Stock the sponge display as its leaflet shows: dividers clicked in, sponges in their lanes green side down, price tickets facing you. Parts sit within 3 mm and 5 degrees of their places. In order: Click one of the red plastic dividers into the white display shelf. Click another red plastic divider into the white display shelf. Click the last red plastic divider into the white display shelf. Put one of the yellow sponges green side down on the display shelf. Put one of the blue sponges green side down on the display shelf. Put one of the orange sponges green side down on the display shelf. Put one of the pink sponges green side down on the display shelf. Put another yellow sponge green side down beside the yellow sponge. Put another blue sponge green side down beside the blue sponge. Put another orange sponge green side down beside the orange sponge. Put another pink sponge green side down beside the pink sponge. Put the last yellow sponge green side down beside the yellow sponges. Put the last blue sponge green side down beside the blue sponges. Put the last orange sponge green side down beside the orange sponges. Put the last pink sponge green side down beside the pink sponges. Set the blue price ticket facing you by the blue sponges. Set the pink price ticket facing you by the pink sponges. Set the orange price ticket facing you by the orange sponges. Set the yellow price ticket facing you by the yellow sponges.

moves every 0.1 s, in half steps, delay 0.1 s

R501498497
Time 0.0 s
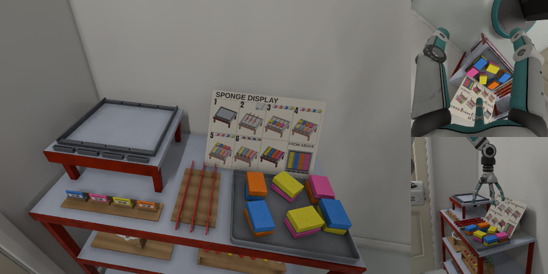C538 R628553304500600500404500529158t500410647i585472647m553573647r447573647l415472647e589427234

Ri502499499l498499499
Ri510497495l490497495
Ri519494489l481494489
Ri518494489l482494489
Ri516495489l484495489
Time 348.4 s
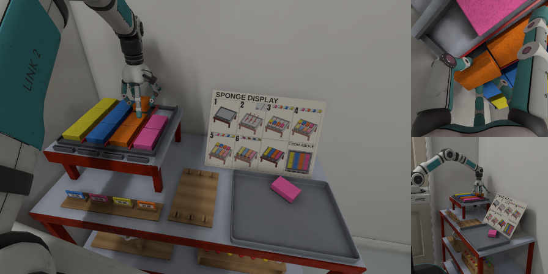C538 R442596420500600500401500513047t500467647i609464633m518525647r482525647l392465633e451494326

R499508496
R501508497
R502508496
R502508496
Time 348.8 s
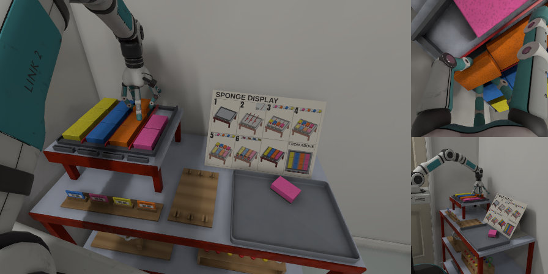C538 R442598420500600500401500513047t500467647i609464633m518525647r482525647l392465633e451495326

R502504496
R501502497
hold
hold
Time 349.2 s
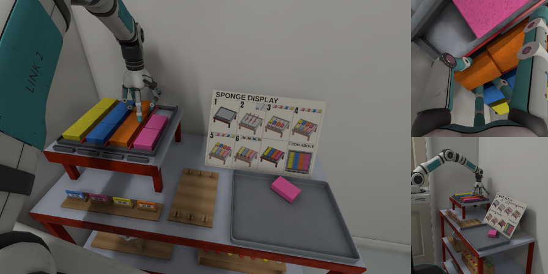C538 R442599420500600500401500513047t500467647i609464633m518525647r482525647l392465633e451495326

hold
Ri501500499l498499498
Rt500501500i501500500m500499500l499500500
Rt500499500m500501500r500501500
Ri501500499m501501500r499501500
Rt500498500i500499500m501502500r499502500l500500501
Rt500498500r498502500l502500502
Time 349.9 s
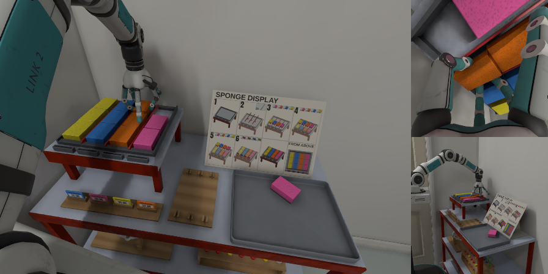C538 R442600420500600500401500513049t500466647i609465633m518526647r481526647l392465633e451495326

Rt500495500i500500501m503504500r497504500l501500501
Rt500492500i502500499m506507500r495507500l498499498
Rt500492500i503500498m506508500r494508500l496499496
Rt500495500i503499497l495499496
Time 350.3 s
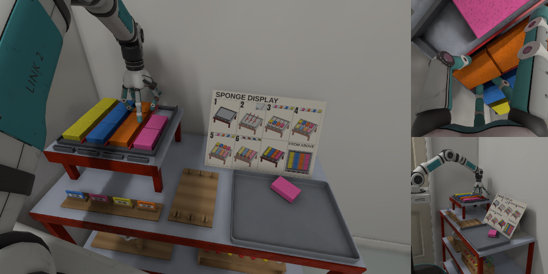C538 R442600420500600500401500513062t500459647i609464632m522531647r478531647l392465634e451495326

Rt500499500r498503500
Ri502499498
Ri503499497l496498496
hold
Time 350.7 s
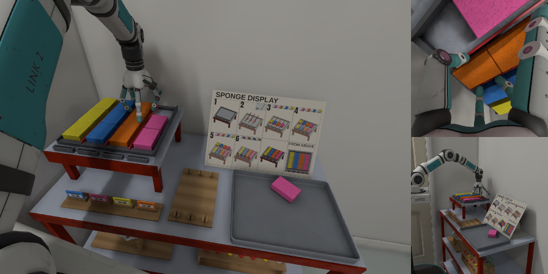C538 R442600420500600500401500513071t500456647i612464630m525535647r475535647l389464631e451495326

hold
R502490496
R504478495l499500499
R510468493500504500500
R518466488500510500500t500499500r499501500
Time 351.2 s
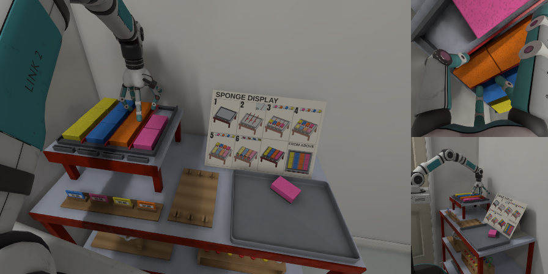C538 R442598420500600500401500513071t500456647i611464631m525535647r475535647l388463630e451494326

R533474478501516502500m501501500
R549486465501524502500
R560494457500530500500
R567496452500532500500
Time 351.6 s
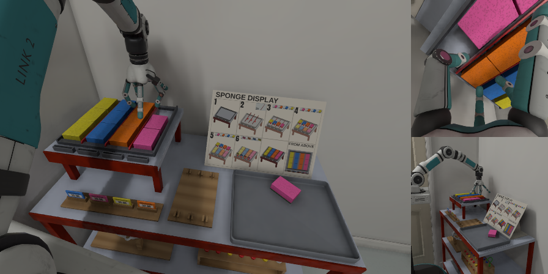C538 R448593415500600500403500524072t500456647i611464631m526536647r474536647l389464631e455488322

R569498451500534500500
R570498453500534500500
R570498453499534498500
R570498450499534498500
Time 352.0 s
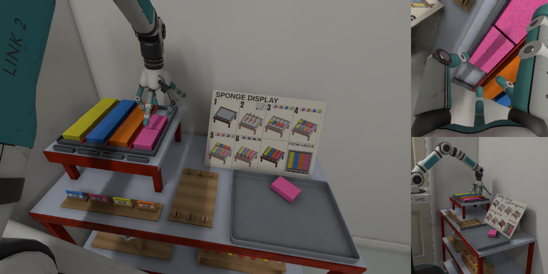C538 R463593406500600501412499548073t500455647i611464631m526536647r474536647l389464631e461481315

R570498453500534500500
R571500455500534500500
R572502456500534500500
R570504457500534500500
